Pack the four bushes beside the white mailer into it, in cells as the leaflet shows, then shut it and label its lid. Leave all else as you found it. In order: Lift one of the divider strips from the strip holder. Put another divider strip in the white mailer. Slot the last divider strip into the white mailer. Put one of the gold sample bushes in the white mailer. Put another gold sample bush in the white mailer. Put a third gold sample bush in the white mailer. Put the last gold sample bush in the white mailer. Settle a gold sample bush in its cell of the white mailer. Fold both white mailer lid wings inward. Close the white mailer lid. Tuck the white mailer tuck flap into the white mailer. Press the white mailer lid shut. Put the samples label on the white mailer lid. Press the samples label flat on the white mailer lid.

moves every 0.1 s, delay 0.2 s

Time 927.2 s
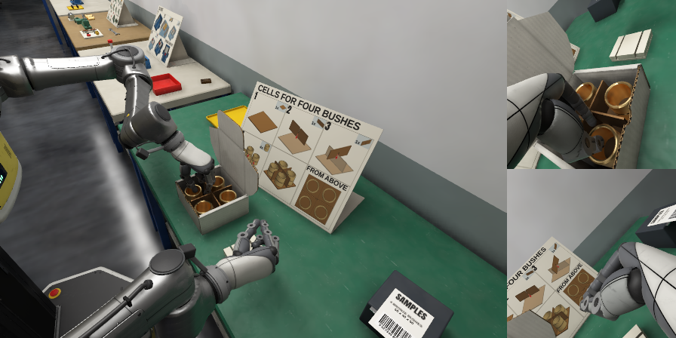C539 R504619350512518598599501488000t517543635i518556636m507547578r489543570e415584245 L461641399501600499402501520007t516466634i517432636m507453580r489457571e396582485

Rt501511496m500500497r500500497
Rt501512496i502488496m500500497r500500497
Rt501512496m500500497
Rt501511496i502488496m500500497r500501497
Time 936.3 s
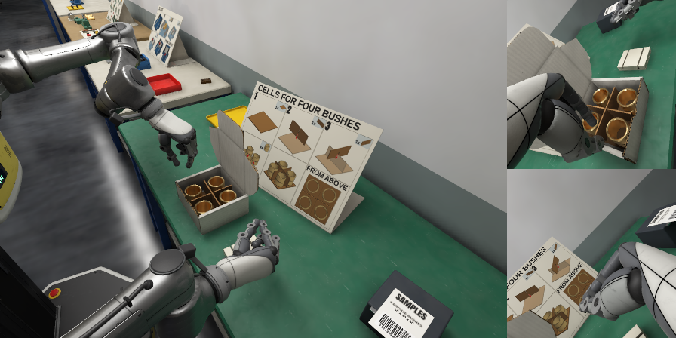C539 R504619350512518598599501488000t517542635i518554635m507547580r489543571e415584245 L450620404501600499402502520007t516466634i517432636m507453580r489457571e390567493

R499499500e500501502 Le502498499
Re500502503 Le501497499
Re500502503 Le501496499
Re499501503 Le501497499
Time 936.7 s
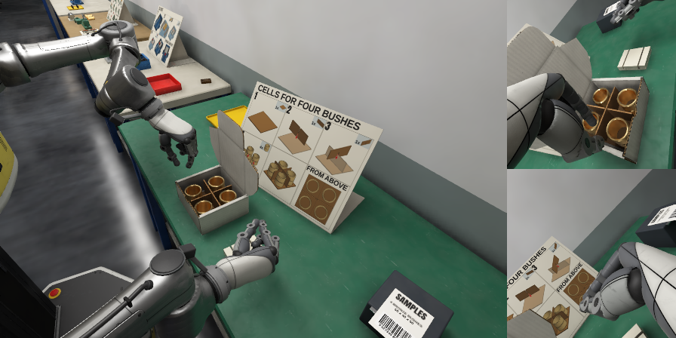C539 R504619350512518598599501488000t517542635i518554635m507547580r489543571e415584245 L450621404501600499402501520007t516466634i517432636m507453580r489457571e390565493

Re499501504 Le501496499
Re498501504 Le501495498
Re498501505 Le500496498
Re498501505 Le500496498
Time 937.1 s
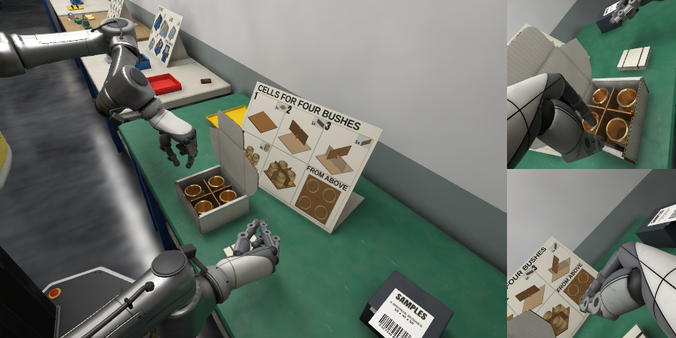C539 R504619350512518598599501488000t517542635i518554635m507547580r489543571e414584246 L450620404501600499402501520007t516466634i517432636m507453580r489457571e390563493

Re497501505 Le500496498
Re497501506 Le500496498
Re497500506 Le499495498
Re496501507 Le499495498
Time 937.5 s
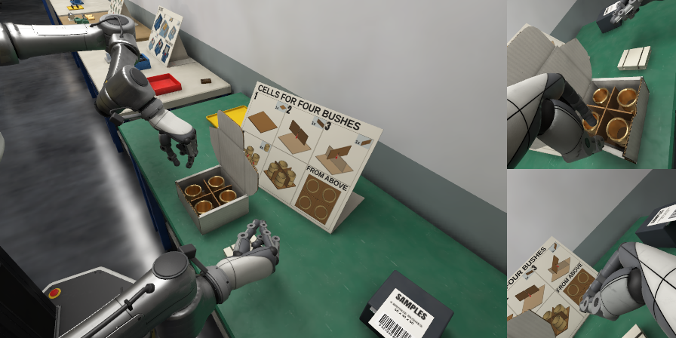C539 R504619350512518598599501488000t517542635i518554635m507547580r489543571e413584247 L450621404501600499402501520007t516466634i517432636m507453580r489457571e390561492

Re496501508 Le499495498
R499498500e496500507 Le499495497
Re497500506 L498499500e499496498
Re498500505 Le499497498
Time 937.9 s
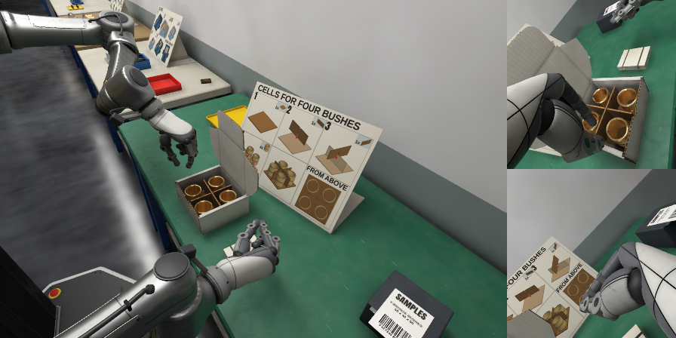C539 R504619350512518598599501488000t517542635i518554635m507547580r489543571e410584250 L450621404501600499402501520007t516466634i517432636m507453580r489457571e390558492

R498498501e499500505 Le499498498
Re500500504 L499498501
hold
R499498500
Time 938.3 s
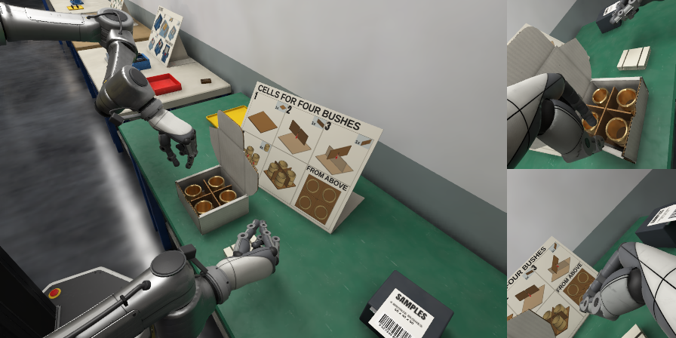C539 R504619350512518598599501488000t517542635i518554635m507547580r489543571e409583251 L450621404501600499402501520007t516466634i517432636m507453580r489457571e389557491

hold
hold
hold
hold
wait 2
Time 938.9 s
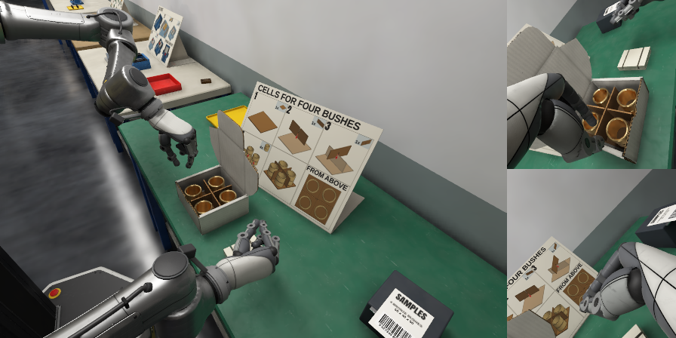C539 R504619350512518598599501488000t517542635i518554635m507547580r489543571e409583252 L450620404501600499402502520007t516466634i517432636m507453580r489457571e389557491

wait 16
R497498501 L498499501 B500498501
B500497502
R497499500 L498499501500501500500 B500496503
R497499500500501500500 L498499502 B499496503
R496499501 B499495503
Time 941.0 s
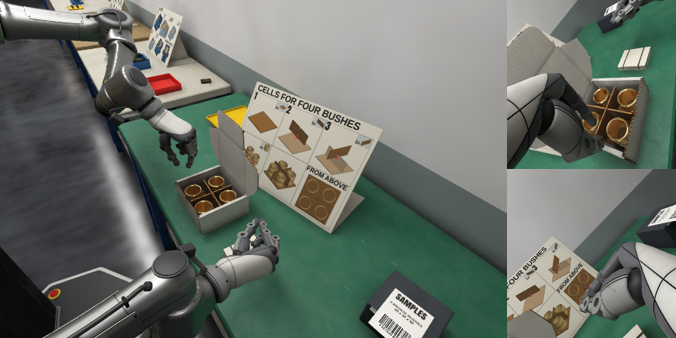C539 R504619350512518598599501488000t517542635i518554635m507547580r489543571e409583251 L450620404501600499402502519007t516466634i517432636m507453580r489457571e389557491

R495499501500501500500 L497499502 B500495504
R495498501 L497499502500501500500 B500494504
R496499501500501500500 L498500503 B499493505
R496499501 L498499503500501500500 B499492505
